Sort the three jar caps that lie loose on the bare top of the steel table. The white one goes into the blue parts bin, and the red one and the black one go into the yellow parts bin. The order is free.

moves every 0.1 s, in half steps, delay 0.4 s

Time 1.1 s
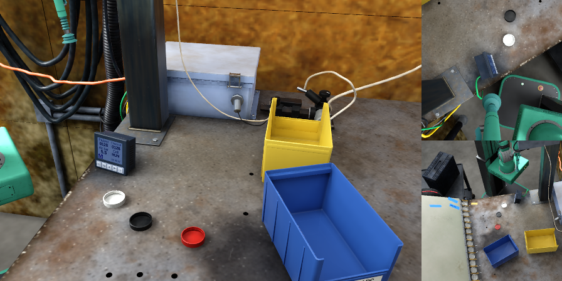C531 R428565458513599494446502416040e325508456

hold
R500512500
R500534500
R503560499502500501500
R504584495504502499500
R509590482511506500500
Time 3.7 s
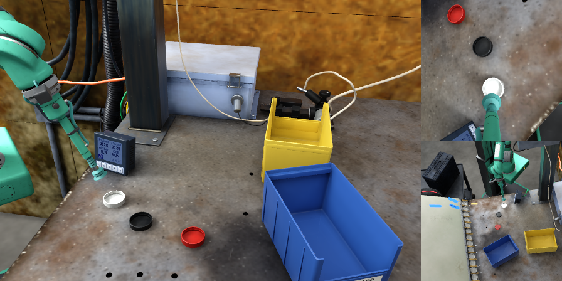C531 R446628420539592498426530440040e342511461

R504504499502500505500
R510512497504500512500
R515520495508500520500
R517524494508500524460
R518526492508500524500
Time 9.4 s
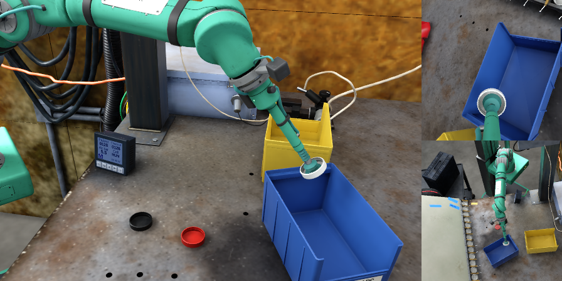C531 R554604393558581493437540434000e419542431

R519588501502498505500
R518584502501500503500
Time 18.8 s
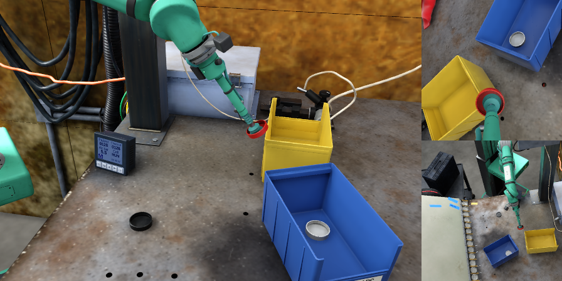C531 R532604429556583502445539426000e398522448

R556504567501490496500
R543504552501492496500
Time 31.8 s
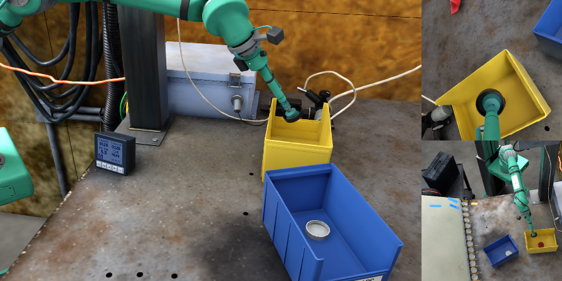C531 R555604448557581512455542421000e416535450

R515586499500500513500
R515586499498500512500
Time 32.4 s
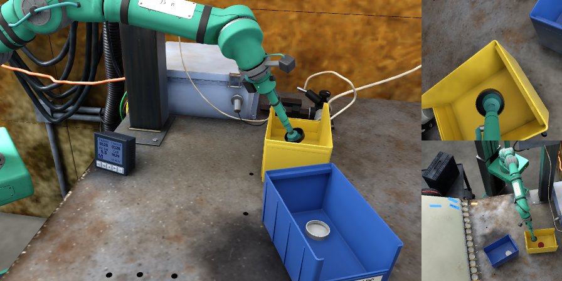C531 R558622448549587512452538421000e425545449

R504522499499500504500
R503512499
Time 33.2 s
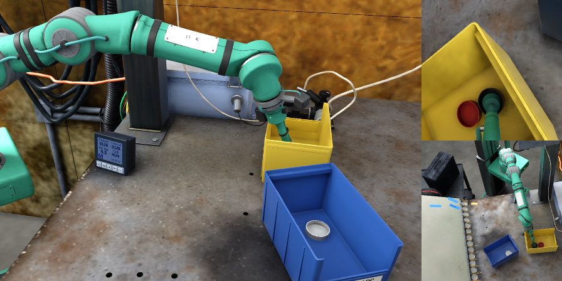C531 R561640448540591510448532421040e435559449

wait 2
R496496501
R496494501
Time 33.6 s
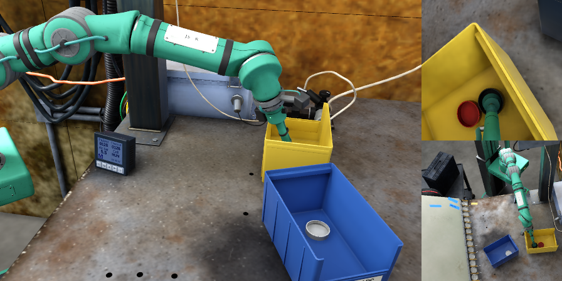C531 R561640448541591510448532421040e435559449

hold
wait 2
R496480501501500498500
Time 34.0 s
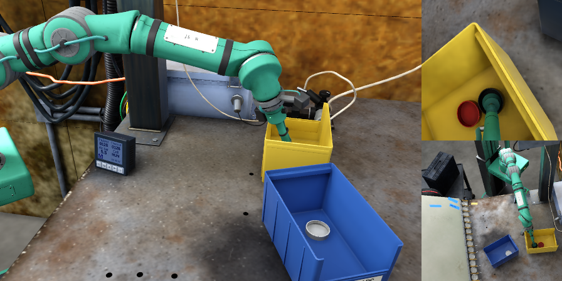C531 R561640448541591510448532421040e434558449

R491458501502500494500
R487430500502500490500
R483416500500500487500
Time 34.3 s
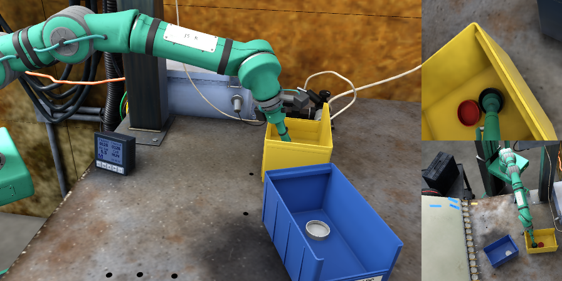C531 R561640448541591510448532421040e434558449

R483406500500500487500
R481402499500500487500
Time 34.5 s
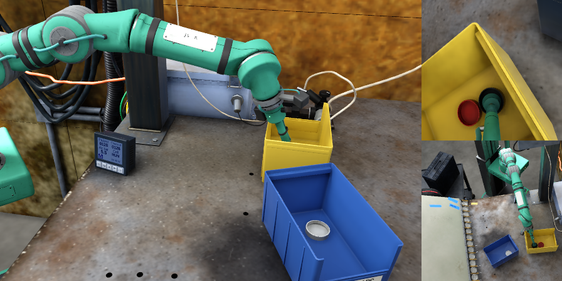C531 R561639448541591511449533421040e434557449

R479402499502502488500
R472406500502502488500
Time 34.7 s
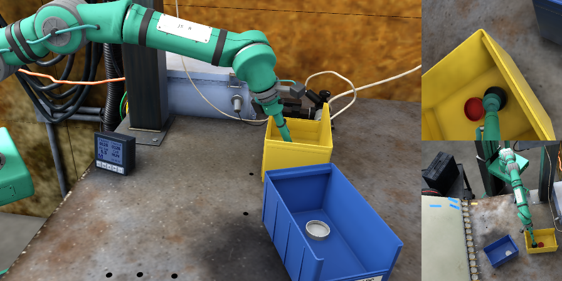C531 R560632448545589511450535421040e430551449

R456416503498500493500
R439424503496500499500
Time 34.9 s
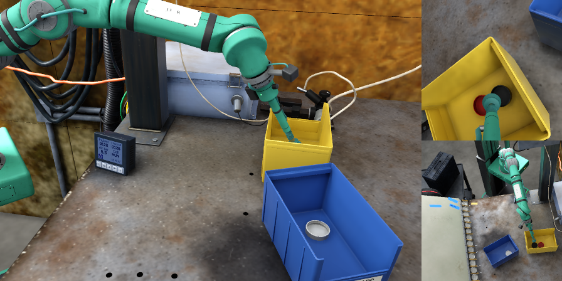C531 R558621448549586511452538421040e425544449

R433432503
R435442504
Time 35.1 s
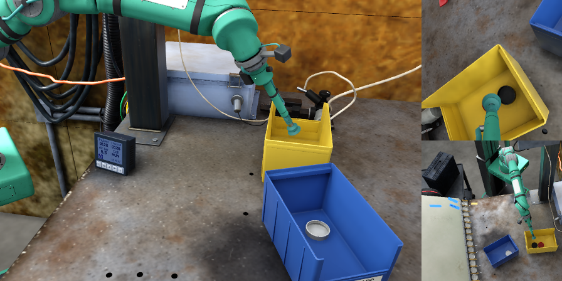C531 R556611447554584511453541422040e419538449

R450456503
R465470502
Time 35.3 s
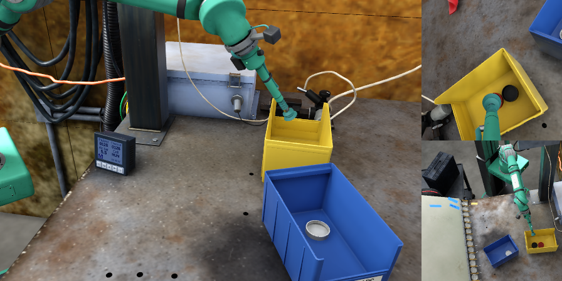C531 R551602448557582511454542422040e412531450

R482486502
hold
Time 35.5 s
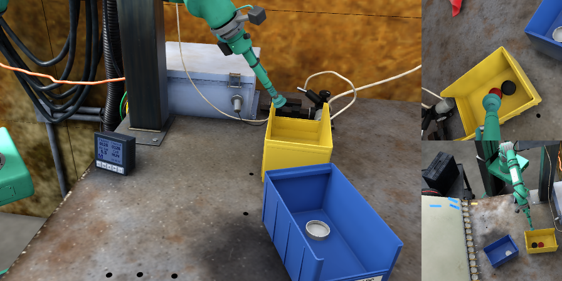C531 R546596448557581510454542421040e405525451

hold
hold
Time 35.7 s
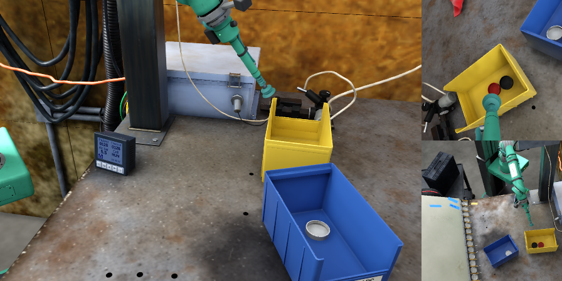C531 R538589448557581510454542421040e399521452

hold
hold
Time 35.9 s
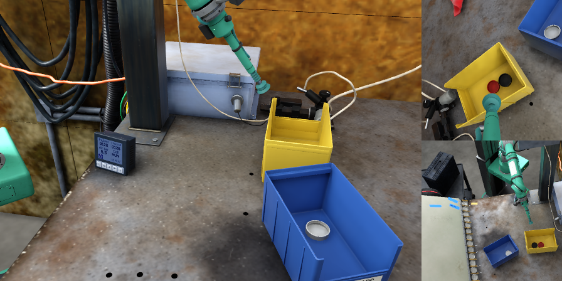C531 R536587448557582510454542421040e397520452

hold
hold
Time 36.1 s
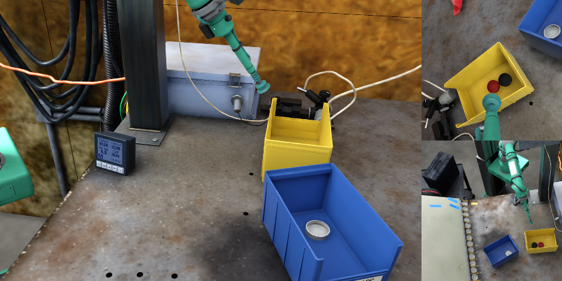C531 R536587448556582510454541421040e397520452

hold
R498498499
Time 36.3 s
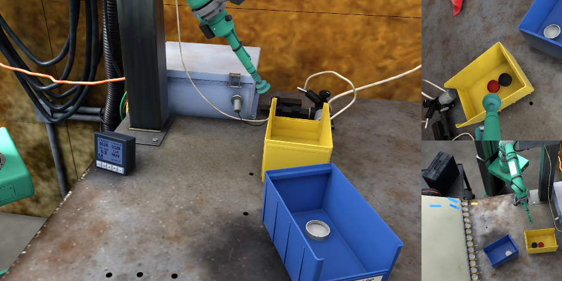C531 R536587449556582510454541421040e397520452

hold
hold
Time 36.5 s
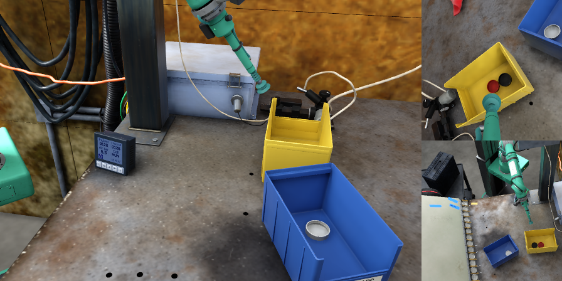C531 R536587449556582510454541421040e397520452

hold
hold
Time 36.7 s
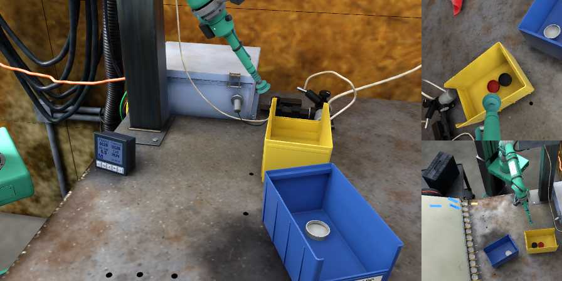C531 R536587448556582510454541421040e397520452

hold
hold
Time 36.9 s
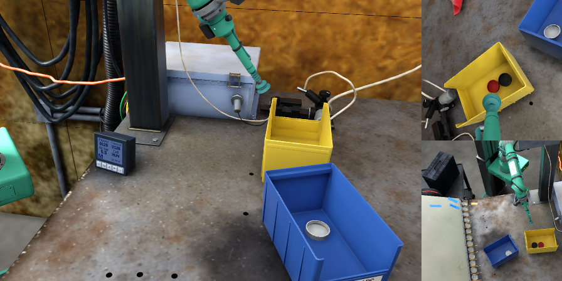C531 R536587448556582510454541421040e397520452

done
